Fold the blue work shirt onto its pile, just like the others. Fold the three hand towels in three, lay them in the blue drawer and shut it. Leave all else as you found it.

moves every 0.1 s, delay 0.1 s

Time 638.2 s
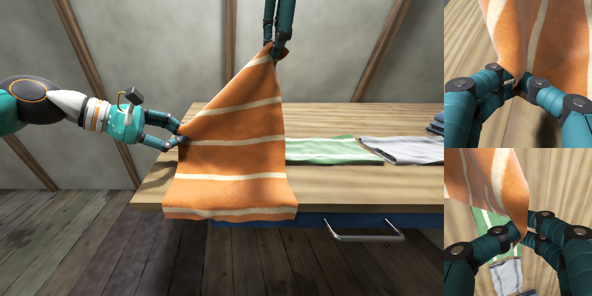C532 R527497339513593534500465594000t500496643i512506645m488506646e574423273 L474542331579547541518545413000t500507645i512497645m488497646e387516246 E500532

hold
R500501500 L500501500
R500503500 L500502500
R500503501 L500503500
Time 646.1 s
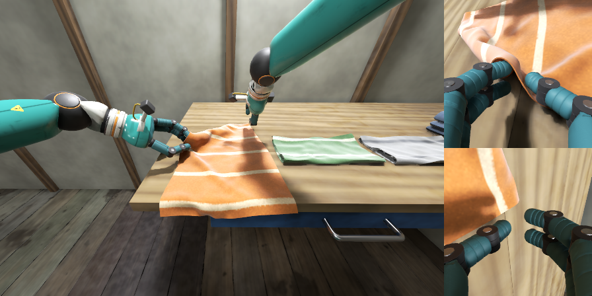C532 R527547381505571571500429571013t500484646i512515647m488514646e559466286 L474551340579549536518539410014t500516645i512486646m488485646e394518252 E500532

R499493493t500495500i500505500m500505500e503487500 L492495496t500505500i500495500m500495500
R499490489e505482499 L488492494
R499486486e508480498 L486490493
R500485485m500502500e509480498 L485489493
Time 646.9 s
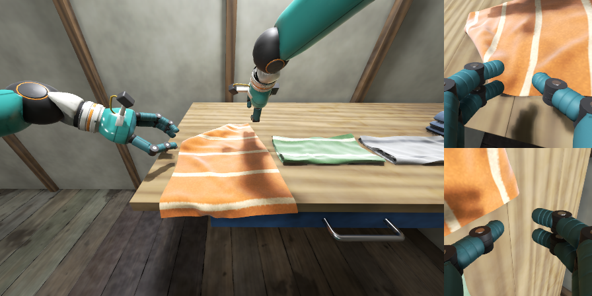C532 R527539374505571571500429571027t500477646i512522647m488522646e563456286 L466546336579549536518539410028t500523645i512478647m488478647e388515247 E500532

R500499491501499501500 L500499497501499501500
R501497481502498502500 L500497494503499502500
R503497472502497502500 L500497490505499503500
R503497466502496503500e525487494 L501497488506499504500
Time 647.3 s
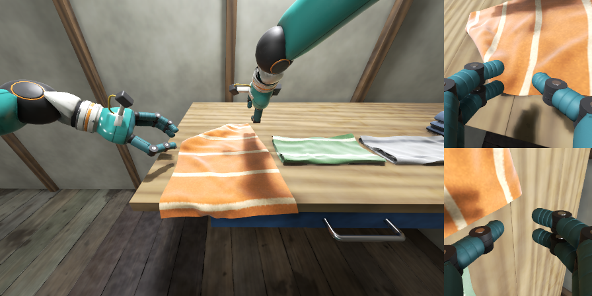C532 R527539370503570572500428570027t500477646i512522647m488522646e567454285 L466545335578549538518541411028t500523645i512478647m488478647e386515246 E500532

R502498463503495503500e527490493 L501497486506500504500
R502499462503495503500e527495493 L501496485506500503500
R502502462503496503500e525500493 L501499484505499503500
R501500463503496503500e523501493 L501499483506499504500
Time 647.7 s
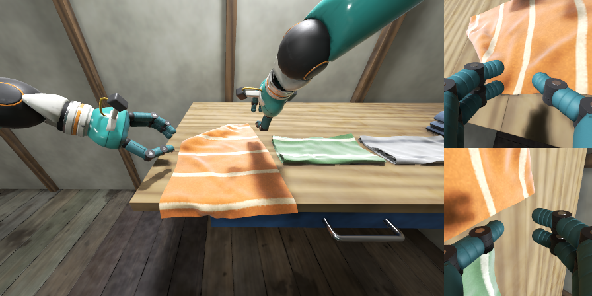C532 R527538354495567575498425567028t500477646i512522647m488522646e578450282 L466544329575550543516550415028t500523645i512478647m488478647e381514241 E500532

R501500464503495504500e523503493 L501499483506499504500
R503503463503495504500e524507493 L501501481506499504500i500499500m500499500
R503503463504495504500e523509492 L502500480507499504500
R502502463505494504500e522511492 L503500479507499504500
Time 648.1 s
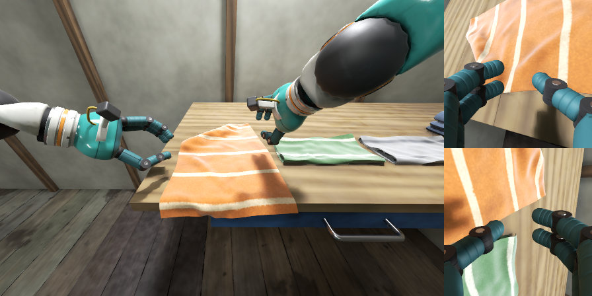C532 R528538337487562577498422563028t500477646i512522647m488522646e589451279 L466544321571550549514558420028t500523645i512478647m488478647e377513235 E500532

R502505463505493504500e521514492 L503501478507499505500
R503508463504494504500e520518492 L503502476507499505500t500501500
R502506464504494505500e519519492 L504500476508499504500
R502507464504494505500e517521492 L504503475508499504500i500499500m500499500
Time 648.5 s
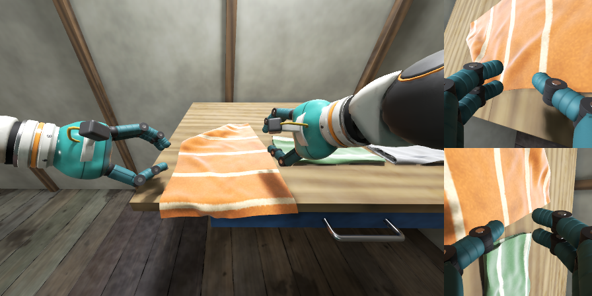C532 R528540321476555580498418557028t500477646i512522647m488522646e598457275 L467544312567549556511568427029t500523645i512477647m488477647e376517226 E500532

R502508464505494504500e515522492 L503504474507498505500t500501500
R501508463505494504500t500499500i500501500e513523491 L504502475508498505500t500501500
R501511461504494504500e512526492 L504506472508499505500i500499500
R502513460504494504500m500501500e510529492 L505509470508499505500t500502500i500499500m500499500
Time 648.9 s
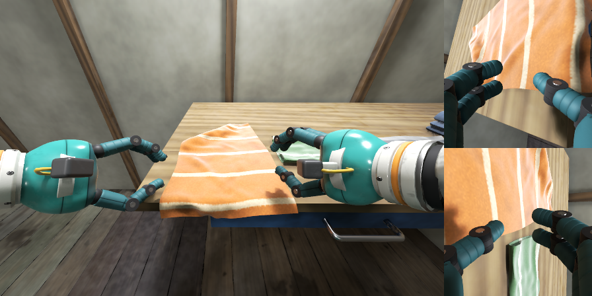C532 R529543305465548580498414551028t500477646i512522647m488522646e605467271 L469545301562546563508577436031t500524645i512477647m488477647e378524213 E500532

R502515463504495504500e512533488 L505511471509499505500t500501500i500499500
R501517467504495504500t500499500i500501500m500502500e516537482 L505513474509499505500t500502500i500498500m500498500e523519453
R501522475504495503500m500501500e512535483 L505519478507498505500m500498500e530520452
R501525483503496503500t500498500i500502500m500501500e508530485 L503524484506498504500t500502500i500497500m500497500e531517457
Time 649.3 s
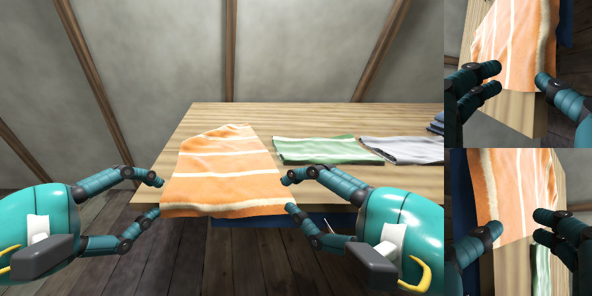C532 R529549288456541580500411546030t500476646i512523647m488523646e610481266 L471550288558542570502585447033t500526645i512476647m488476647e385531194 E500532

R500523490502497502500m500501500e505523488 L502523491505499503500t500502500i500498500m500498500e524510469
R500519495501498501500t500499500i500501500e504518490 L501520495e515506483
R500511499e503509493 L501511498e507503493
Re502503497 L500504500500500500500e502501498
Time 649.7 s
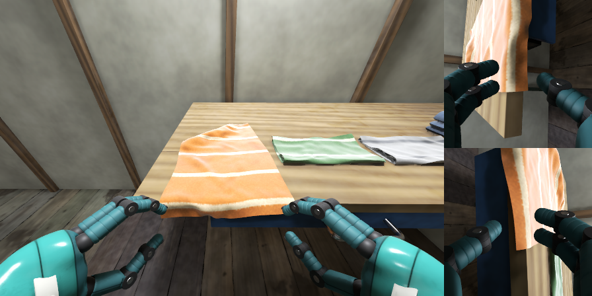C532 R529559283451537579500409542033t500474646i512525647m488524647e613492260 L472559283554540574499588453038t500528645i512473647m488473647e395536180 E500532

hold
hold
hold
hold
R500499500 L500499500
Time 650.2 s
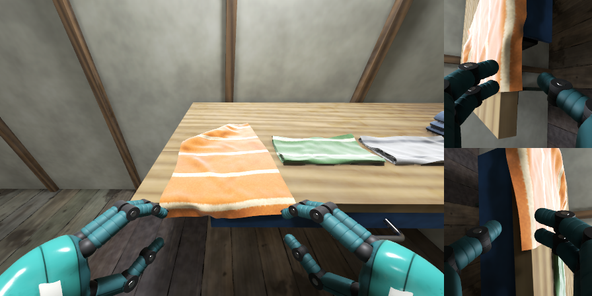C532 R529560283451537579500409542033t500474646i512525647m488524647e613493260 L472560283554540574499588453038t500528645i512473647m488473647e396537180 E500532

R500498500
R500498500 L500499500
hold
hold
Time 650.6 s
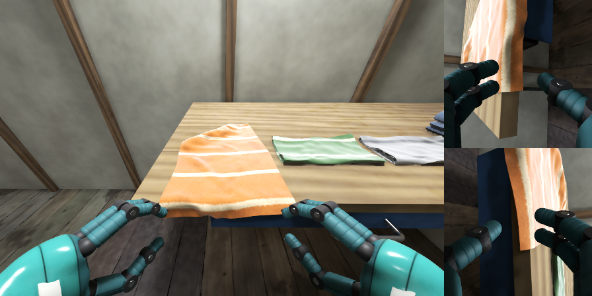C532 R529559283451537579500409542033t500474646i512525647m488524647e613493260 L472560283554540574499588453038t500528645i512473647m488473647e396537180 E500532

R501501502 L501503502
R502503505 L503506505i500499500m500499500
R503504507 L504507509
R503505509 L504507511t500501500
R503504510 L503507511500501499500
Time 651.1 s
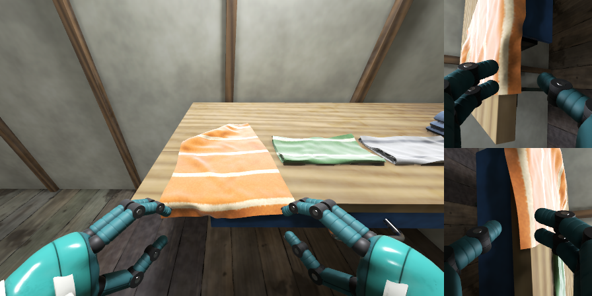C532 R530560285451537579500409542033t500474646i512525647m488524647e614492259 L473562286554540574499588453039t500528645i512472647m488473647e397538182 E500532

R503503510500499500500 L503505512t500502500i500499500m500499500
R502502510e498495504 L502503513t500501500
R501501511e497495505 L501502513t500501500i500499500m500499500
R500500511500500500500e498496504 L500501513m500499500
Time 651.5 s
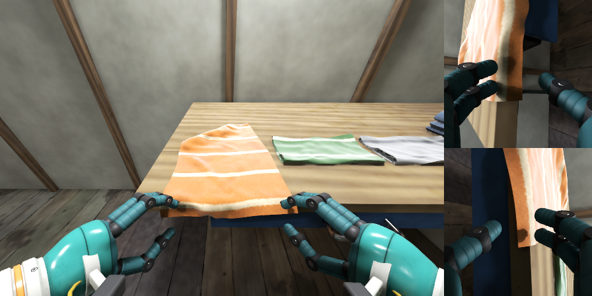C532 R531561289450537579500409542033t500474646i512525647m488524647e614490260 L474564291555539574500588453041t500530645i512472647m488472647e397539188 E500532

R500499512e498496503 L500500513
R500500509 L500500511
R499499506t500501500i500499500m500499500 L500499507m500501500
R499498503 L500498503
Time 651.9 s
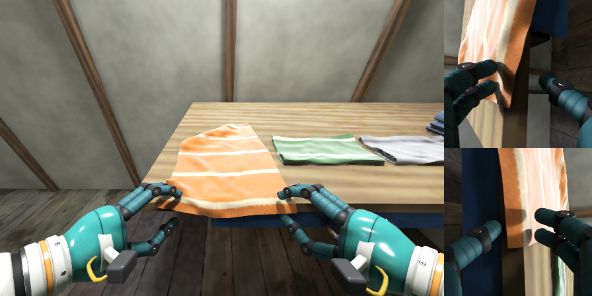C532 R531561294450536579500409542033t500474646i512525647m488524647e613488262 L474564296555539573500588453042t500530645i512471647m488470647e397540193 E500532

R500496501 L500497501i500501500
R500494500t500504499i500497499m500497499 L500495499t500496499i500504499m500503499
R500493500t500501500i500499500m500499500 L500494497t500497500i500504500m500504500
R501492499t500504499i500497499m500497499 L500493497i500502500m500502500
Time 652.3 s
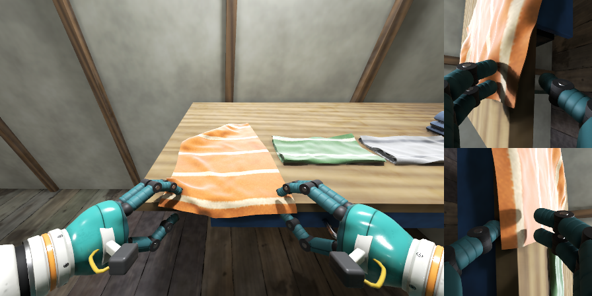C532 R531560295450536579500409542030t500476645i512523646m488523646e613487262 L474563297555539574500588453041t500530645i512472647m488471647e397540194 E500532

R501492499t500499500i500501500m500501500 L500492497t500494499i500504499m500505499
R500492499i500500501m500500501 L500493497t500499500i500501500m500501500
R500492500t500499501i500500501 L500493497t500496499i500504499m500504499
R500492501e500493502 L500492498t500499501i500502501m500502501
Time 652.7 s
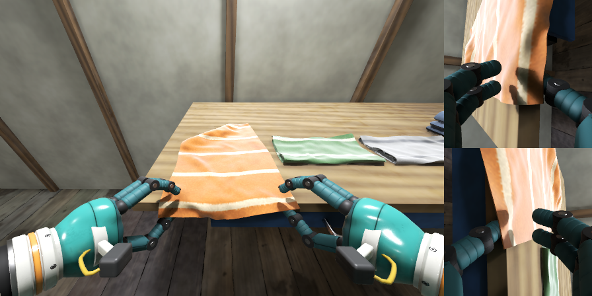C532 R531556295450537579500409542028t500477645i512522646m488522646e615485261 L474560296555539573500588453032t500524645i512476646m488476646e397540193 E500532

R500493501e500493502 L500492499t500498500i500502500m500502500
R500494501e500495500 L499492500t500493498i500505499m500505499
R500494502e501496500 L500492500t500498500i500502500m500502500
R500495502e500496500 L500492500t500501501i500499501m500500501
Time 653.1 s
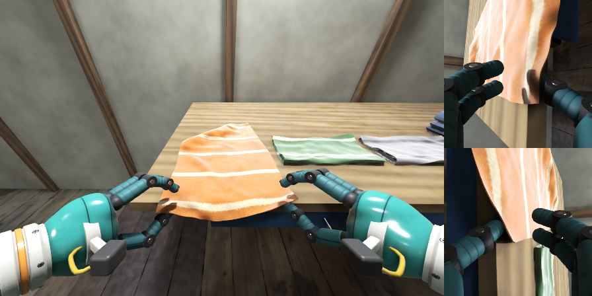C532 R531553295450537579500409542028t500477646i512522647m488522647e615482261 L474556295555539574500588453027t500522645i512479646m488478646e396540193 E500532

R500497502 L500493501i500498501
R500497503 L500493502m500499500
R500500502 L500496501
hold
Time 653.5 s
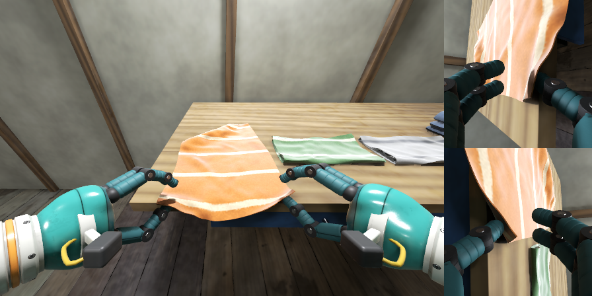C532 R531551296450537579500409542028t500477646i512522647m488522647e615480262 L474553295555539574500588453027t500523646i512478647m488478647e396539194 E500532

hold
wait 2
R499500503t500501500i500499500m500499500 L501500502t500499500i500501500m500501500
R497500505 L502501503t500497500i500503500m500503500
R497501505t500505499i500496499m500496499 L502502502t500496499i500503499m500502500
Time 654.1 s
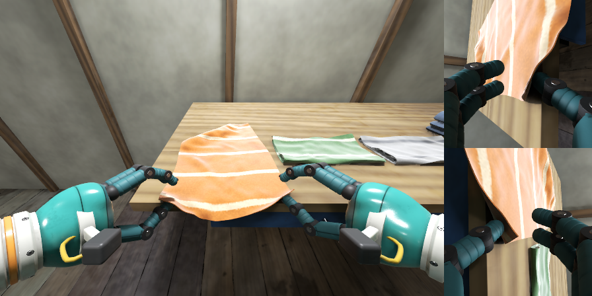C532 R531551297450537579500409542028t500477646i512522647m488522647e615480262 L474552296555539574500588453027t500523646i512478647m488478646e396540195 E500532

R497503503t500504500i500496500m500496500 L501503501t500497500i500503500m500503500
R498504501t500506500i500495500m500494500 L501503500t500495500i500505500m500504500
R499504500t500505500i500495500m500495500 L501504499m500504500
R500504499t500505500i500495500m500494500 L501505498t500495500i500505500m500504500
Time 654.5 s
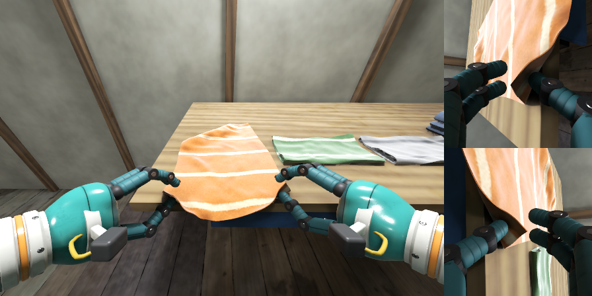C532 R530553298450537579500409542019t500482646i512518647m488518647e614481263 L475553296555539574500588453020t500519645i512482647m488481646e396540195 E500532

R500504498t500505500i500495500m500494500 L500504498t500495500i500505500m500505500
R500503498t500505500i500495500m500495500 L500502498t500495500i500505500
Rt500505500i500495500m500494500 L500501499t500495500i500505500m500505500
R500501500t500505500i500495500m500494500 L500501500t500495500i500505500m500505500
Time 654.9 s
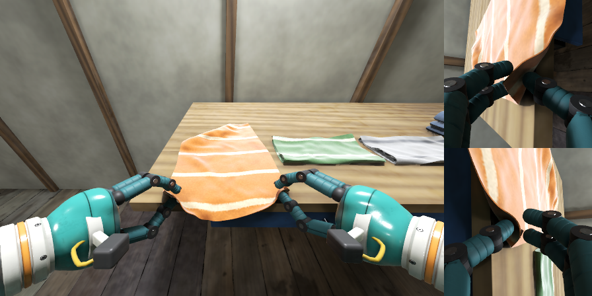C532 R530554297450536579500409542007t500488646i512512647m488512647e614483262 L475555296555539574500588453008t500513645i512488647m488487646e397540194 E500532

Rt500505500i500495500m500494500 Lt500495500i500505500m500505500
Rt500505500i500495500m500494500 L500500500t500495500i500505500m500505500
Rt500505500i500494500m500494500 Lt500495500i500506500m500505500
Rt500506499i500494499m500494499 Lt500494499i500507499m500506499
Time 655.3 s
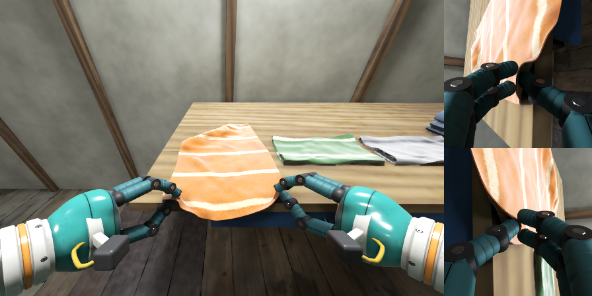C532 R530554297450536579500409542000t500492646i512508647m488507647e614483262 L475555296555539573500588453000t500508646i512492647m488491647e397540194 E500532

Rt500503499i500497499m500496498 Lt500498499i500507499m500507499
Rt500509496i500493497m500492496 Lm500508499
Rt500514493i500489495m500488494 Li500504498
Rt500516492i500487494m500486494 Lt500490496i500507496m500505497
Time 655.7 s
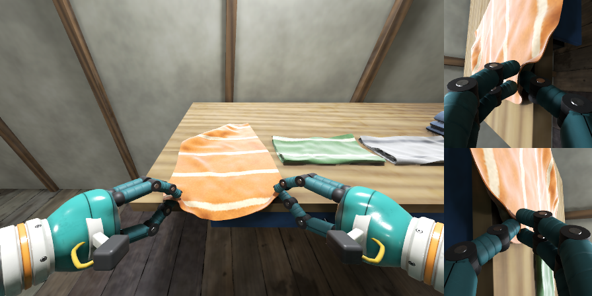C532 R530554297450537579500409542000t500493647i512506648m488505648e614483262 L475555296555539574500588453000t500510647i512494648m488493648e397540194 E500532

Rt500516492m500486494 Lt500484494i500511495m500508495
Lt500481491i500514493m500511493
Lm500512494
hold
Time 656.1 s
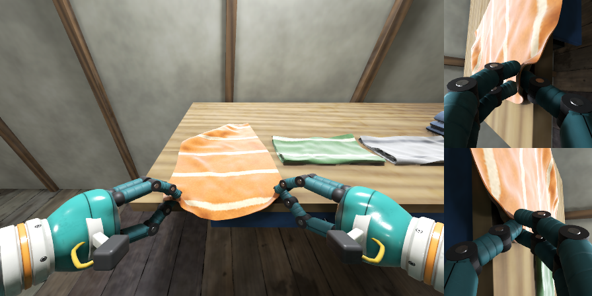C532 R530554297450537579500409542000t500495646i512504647m488503647e614483262 L475555296555539574500588453000t500507647i512496647m488494647e397540194 E500532

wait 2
R501500498
R501500495
R502501492e500502499
R502502491e500503499
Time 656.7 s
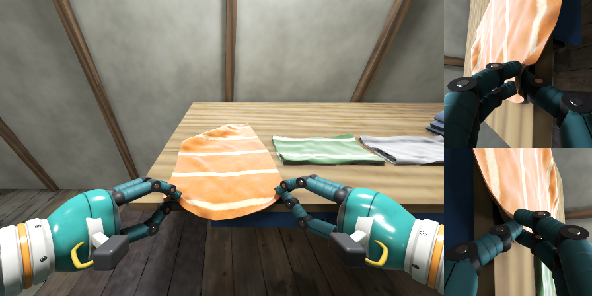C532 R530554297450536579500409542000t500495646i512504647m488503647e614483262 L475555296555539573500588453000t500507646i512496647m488494647e397540194 E500532

R501503491e501505498
R502504491e501506497
R501504492e501505498
R500503495e500504499
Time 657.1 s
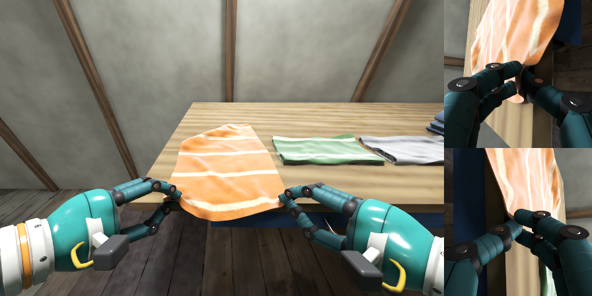C532 R531556293450537579500409542000t500495646i512504647m488503647e614485261 L475555296555539573500588453000t500507646i512496647m488494647e397540194 E500532

R500501498
hold
hold
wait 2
R500501498t500512493i500490495m500490495
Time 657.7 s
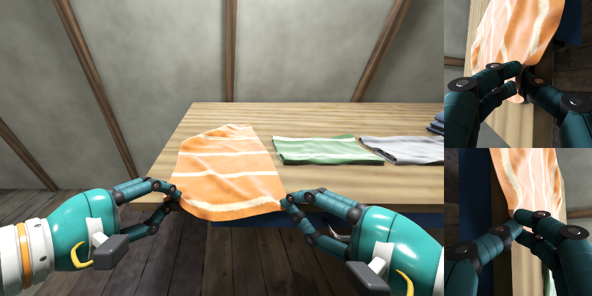C532 R531556291450537579500409542000t500495646i512504647m488503647e615486261 L475555296555539574500588453000t500507646i512496647m488494647e397540194 E500532

R501503495t500507496i500494497m500495497
R501506493t500493499i500507499m500508499
R500510492t500497500i500503500m500504500
R500513496t500488500i500512500m500513500
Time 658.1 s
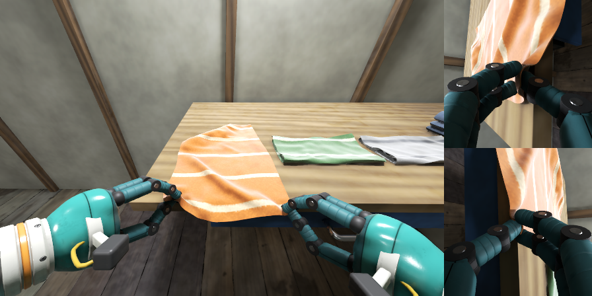C532 R531558289450537579500409542000t500493645i512506646m488505646e615487260 L475555296555539573500588453000t500507646i512496647m488494647e397540194 E500532

R500514500t500494500i500506500m500507500e495510501
R500511504t500488500i500512500m500512500e494506503
R500508506t500484500i500516500m500516500
R500504505m500515500
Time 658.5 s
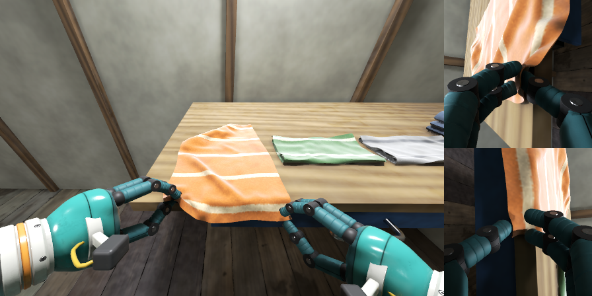C532 R531563289450536579500409542016t500482645i512516646m488516646e613491260 L475555296555539573500588453000t500507646i512496647m488494647e397540194 E500532

Ri500510500m500513500
Rt500496500m500513501
Rm500514502
Rm500514503
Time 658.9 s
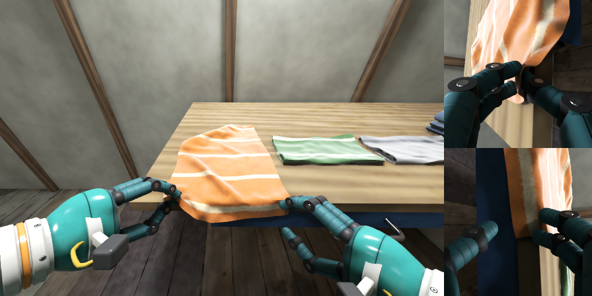C532 R531564290450537578500409542038t500470645i512529647m488523644e613492261 L475555296555539574500588453000t500507646i512496647m488494647e397540194 E500532

Rm500514503
Rm500515503
Rm500515503
Rm500516503
R500498504m500517504
Rm500518504
Rm500509502
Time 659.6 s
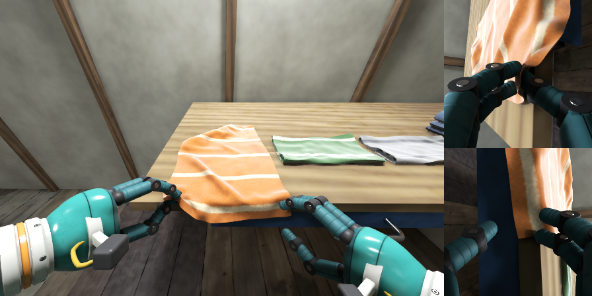C532 R531564290450537579500409542042t500470645i512529647m488529646e613492261 L475555296555539574500588453000t500507646i512496647m488494647e397540194 E500532

Rm500494499
Rm500490498
Rm500491498
Rm500495499
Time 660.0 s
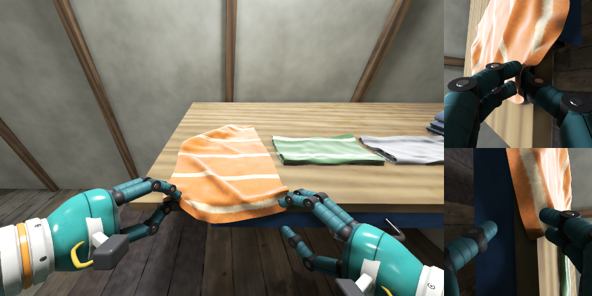C532 R531564290450536579500409542044t500470645i512529647m488534648e613492261 L475555296555539573500588453000t500507646i512496647m488494647e397540194 E500532

hold
Rt500499500i500501500m500501500
R498499501m500501500
R495498502
R494498504500501501500t500498500i500502500m500502500
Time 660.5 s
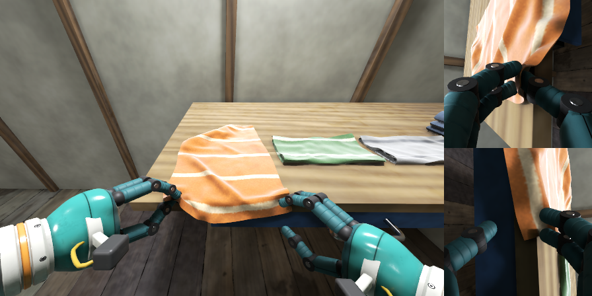C532 R531564290450537579500409542043t500469645i512529647m488530647e613492261 L475555296555539573500588453000t500507646i512496647m488494647e397540194 E500532

R495498507t500498500i500502500
R497498509
R499498511
R500500511
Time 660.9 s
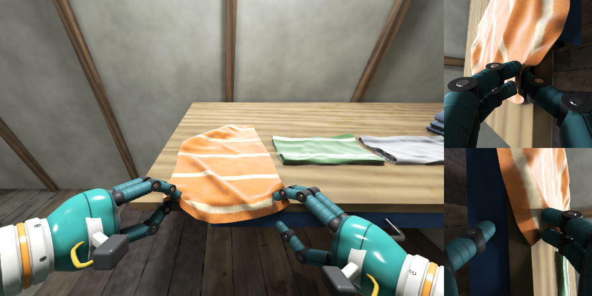C532 R529563293450536579501409542046t500468645i512531647m488532647e611492262 L475555296555539573500588453000t500507646i512496647m488494647e397540194 E500532

R500501509t500501500i500499500m500499500e496496504
R500499505t500502500i500498500m500498500
R500497501t500507499i500495499m500495499
R500495498t500501500i500499500m500499500
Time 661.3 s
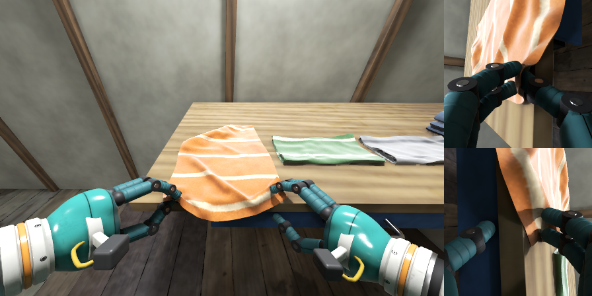C532 R529563297450536579501409542045t500468645i512531647m488531647e610490263 L475555296555539574500588453000t500507646i512496647m488494647e397540194 E500532

R500493497t500504499i500496499m500496499
R500492497t500505500i500496500m500496500
R500492497t500505499
R500492497t500505499i500496500m500496500
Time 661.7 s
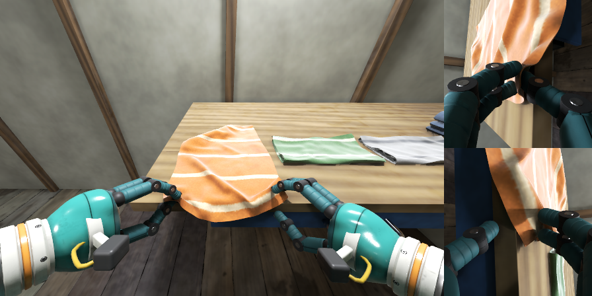C532 R529560296450536579501409542037t500473645i512527646m488527646e611489263 L475555296555539573500588453000t500507646i512496647m488494647e397540194 E500532

R500492497t500502501i500498501m500498501
R500491498t500501500i500499500m500499500
R500491499t500506499i500495499m500495499
R501492500t500501500i500498500m500498500e501492502
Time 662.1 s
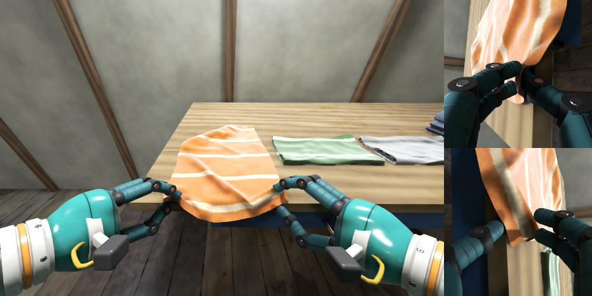C532 R529556295451536579501409542030t500477645i512524646m488524646e613487262 L475555296555539573500588453000t500507646i512496647m488494647e397540194 E500532

R501492501t500505499i500495499m500495499
R500493501t500500501i500500501m500499500
R500494501t500497501i500501501m500501501
Rm500502501
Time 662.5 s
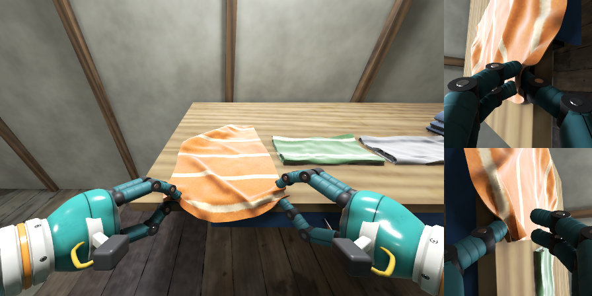C532 R529553295451536579501409542022t500481644i512520646m488520646e613483263 L475555296555539573500588453000t500507646i512496647m488494647e397540194 E500532

hold
R500499500i500501500
hold
R500500500
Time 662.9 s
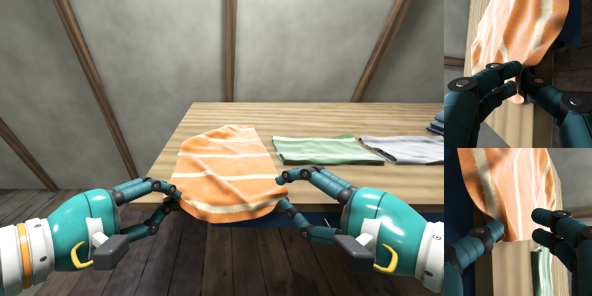C532 R529552295450536579501409542027t500477645i512522647m488522647e614483263 L475555296555539573500588453000t500507646i512496647m488494647e397540194 E500532

hold
R501501496
R502502488 L500499500
R505503482 L500497501
